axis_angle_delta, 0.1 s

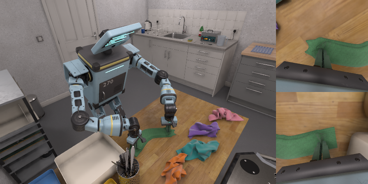R 500 -166 779, 0 0 -100, 21 -98 0, 5. L 581 105 780, 0 0 -100, -71 -70 0, 3. Base. Camera 1008 -601 1651, -61 58 -54, 71 70 -4

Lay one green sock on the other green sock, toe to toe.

right position: 0.1 -0.2 -1.0; rotation: 0.04 -1.00 -0.07 0.2; gripper: 0.7
left position: 0.2 0.0 -1.0; rotation: 0.00 -0.90 0.44 0.2; gripper: 0.0
base: 0.0 0.0 0.0
